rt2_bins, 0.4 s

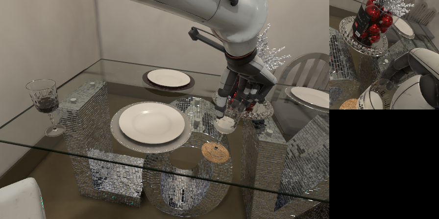R 724 -57 964, 0 0 -100, 100 0 0, 66, tips 21 20 177, 33 107 178, 9 107 178, -14 61 80, -31 60 72. Camera 260 -301 1251, 53 64 -55, 80 -59 9

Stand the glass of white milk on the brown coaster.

0 128 128 123 128 128 128 159 128 128 128 128 128 128 128 128 128 128 128 128 128 128 128
